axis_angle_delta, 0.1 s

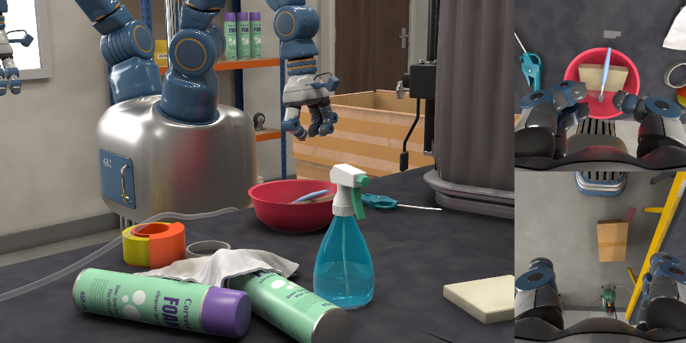R 447 8 302, 0 0 -100, 0 100 0, 115, tips 0 -72 116, 15 70 117, -15 70 117. L 1 529 201, -2 15 -99, 99 12 0, 28, tips 0 26 108, 16 -24 109, -15 -25 109. Camera 910 1520 429, -60 -77 -22, -79 62 -2

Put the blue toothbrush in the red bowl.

right position: 0.0 0.0 0.0
left position: 0.0 0.5 1.3; rotation: -0.99 -0.15 0.01 1.0; gripper: 2.7; thumb: 0.0 0.0 0.0; index: 0.0 0.0 0.0; middle: 0.0 0.0 0.0
